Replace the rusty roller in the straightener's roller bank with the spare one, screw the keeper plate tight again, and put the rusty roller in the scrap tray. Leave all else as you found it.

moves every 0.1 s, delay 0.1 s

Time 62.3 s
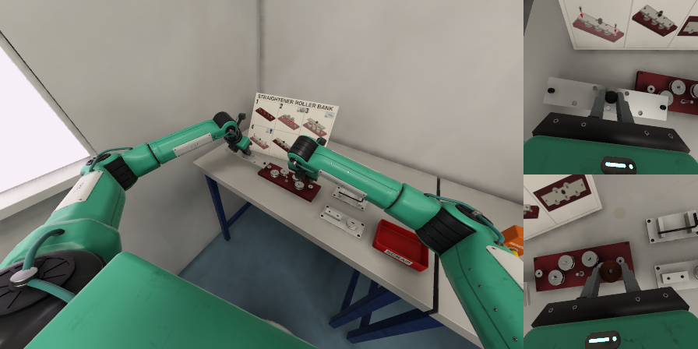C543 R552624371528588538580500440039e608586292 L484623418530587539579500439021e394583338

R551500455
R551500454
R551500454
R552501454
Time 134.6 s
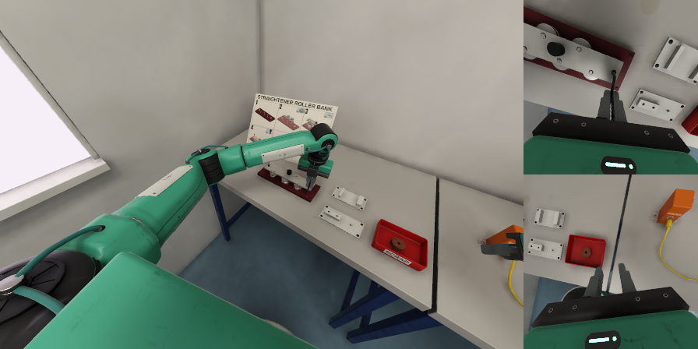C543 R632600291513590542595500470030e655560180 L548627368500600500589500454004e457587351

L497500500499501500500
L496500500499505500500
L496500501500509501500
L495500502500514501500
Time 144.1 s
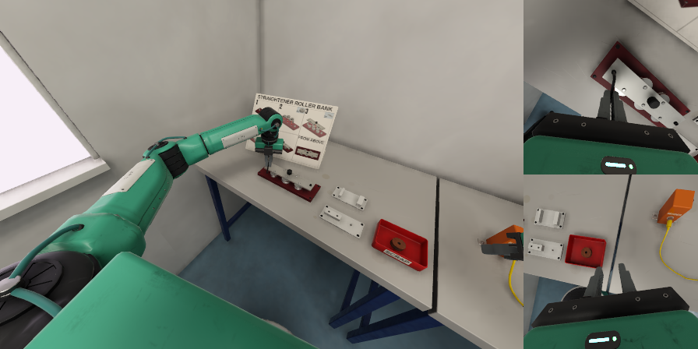C543 R632600291513590542595500470030e655560180 L508627400500600500598500479004e428581352

L492500500499519500500
L492500501499519500500
L493500501499518501500
L494500502499518501500
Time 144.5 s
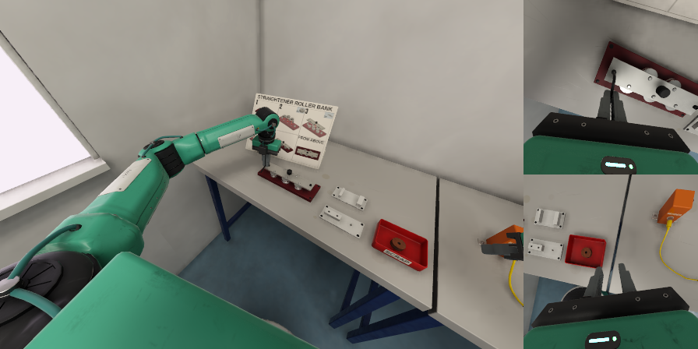C543 R632600291513590542595500470030e655560180 L505627401500600500587500450004e426580352

L493501502500519500500
L493500502500519500500
L494500503499518501500
L494500503499518501500
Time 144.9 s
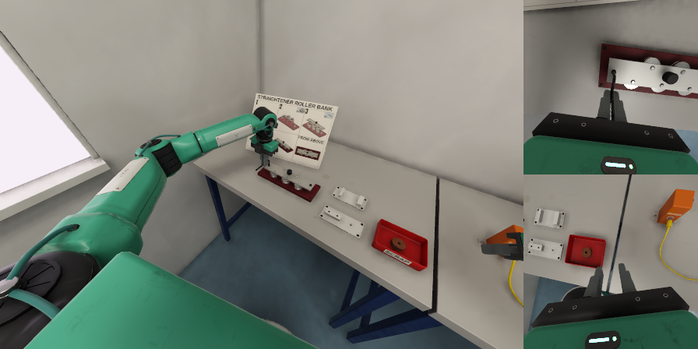C543 R632600291513590542595500470030e655560180 L503627402500600500572500430004e424579352

L495500503500518501500
L495500502500514500500
L497500501499507500500
hold
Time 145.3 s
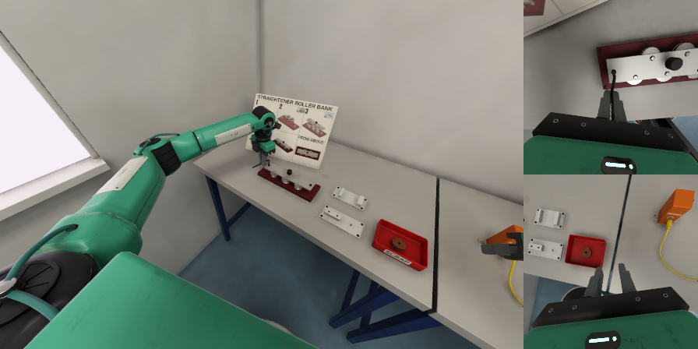C543 R632600291513590542595500470030e655560180 L502627403500600500556500417004e424579352

L499500499500500501500
hold
hold
L498500499499501500500
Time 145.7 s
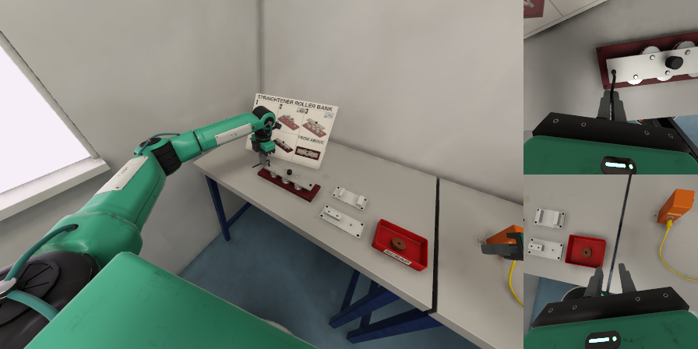C543 R632600291513590542595500470030e655560180 L502627404500600500556501417004e424579352

L497500500500504500500
L496500502500508500500
L496500503500512501500
L496500503499513501500
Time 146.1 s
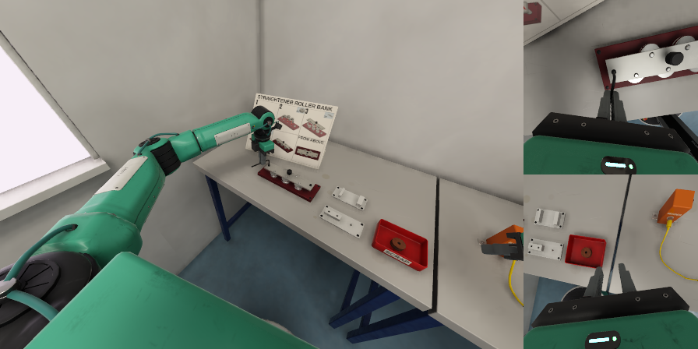C543 R632600291513590542595500470030e655560180 L501627405500600500544501410004e424578352

L496500503500513500500
L496500503500514500500
L497500504500514501500
L497500504500514501500
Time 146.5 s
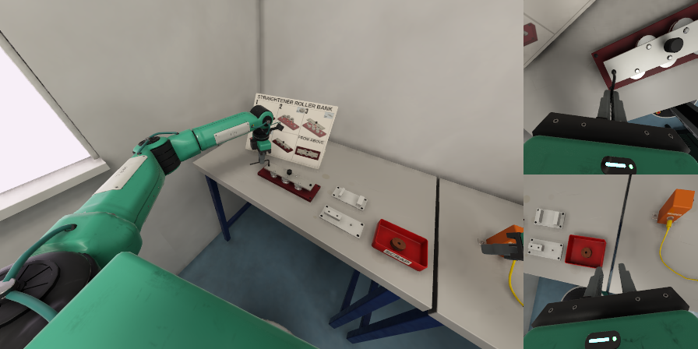C543 R632600291513590542595500470030e655560180 L501627406500600500528500404004e424578352

L497500504500514501500
L497499504500514501500
L498500504500514501500
L497500504500514500500
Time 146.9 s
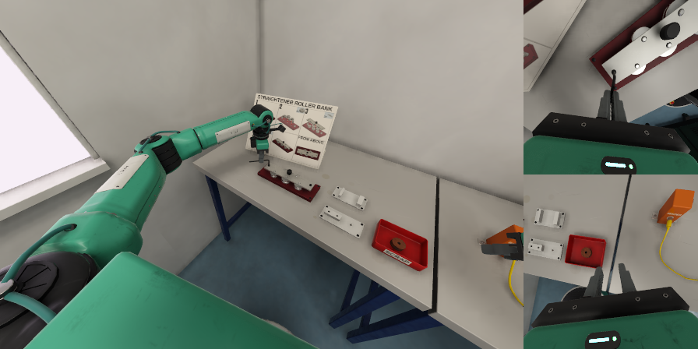C543 R632600291513590542595500470030e655560180 L500627408500600500504500400004e425577352

L498500504500514500500
L498500503501514501500
L498500503501514501500
L499500504500514501500
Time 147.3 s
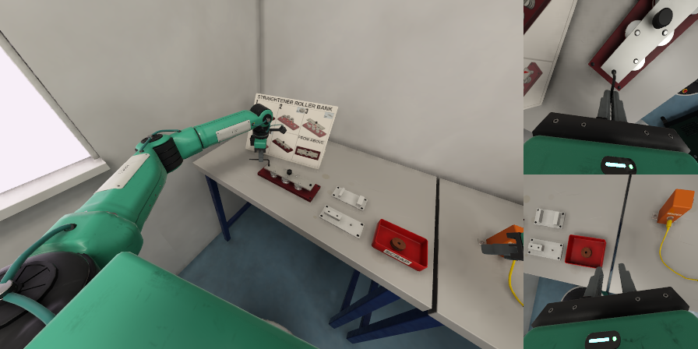C543 R632600291513590542595500470030e655560180 L500627410500600501486501401004e425576353

L499500504500514501500
L498501503500512500500
L498501502500509500500
L498500502500507500500
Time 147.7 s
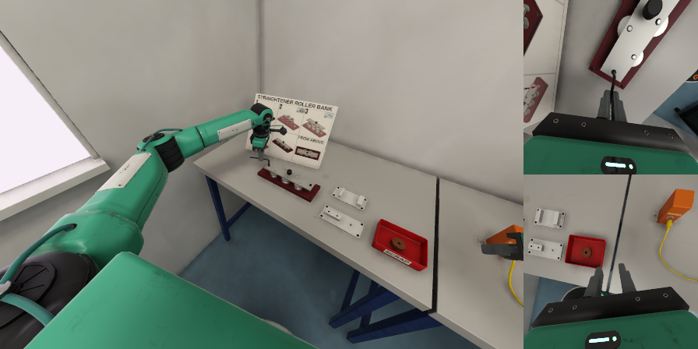C543 R632600291513590542595500470030e655560180 L501627411500600500470500405004e427576353

L499500502500506501500
L498500501501505501500
L498500501501505500500
L498500501500505500500
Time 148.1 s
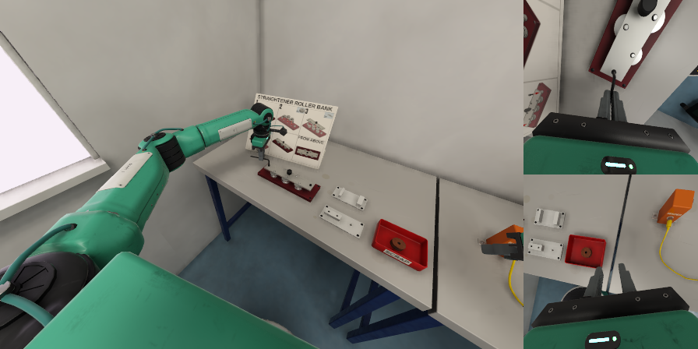C543 R632600291513590542595500470030e655560180 L501627412500600500463500407004e427575353

L498500501500505501500
L499500501500505501500
L498500501501506500500
L499499499500499500500
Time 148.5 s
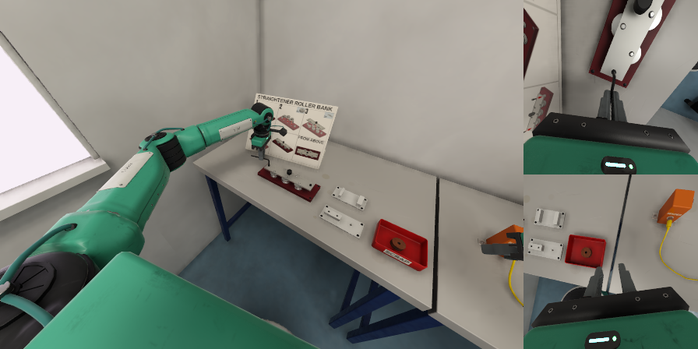C543 R632600291513590542595500470030e655560180 L501627413500600500457501410004e428575353

hold
hold
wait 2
L499499500500501500500
L499499501501506500500
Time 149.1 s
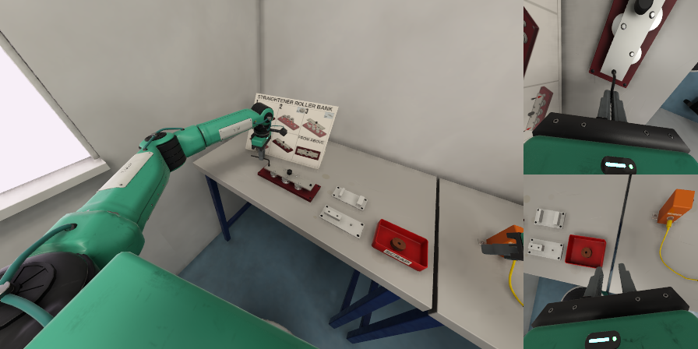C543 R632600291513590542595500470030e655560180 L501627412500600500459500409004e428575353

L500499502501511500500
L501499504500515500500
L502499504500518500500
L502499504501519500500
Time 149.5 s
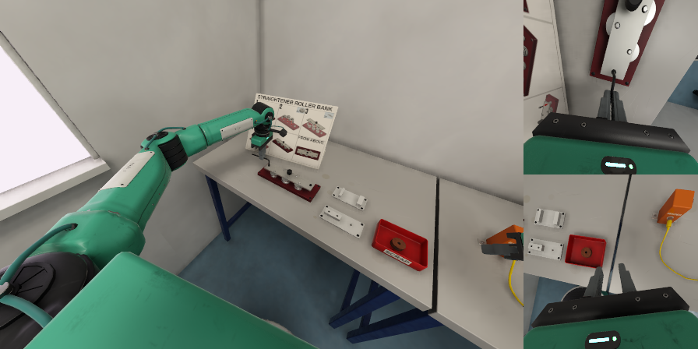C543 R632600291513590542595500470030e655560180 L502627414500600500443500418004e430574354

L502499504501518499500
L501500503500514499500
L501499502500510500500
L500499501500508500500
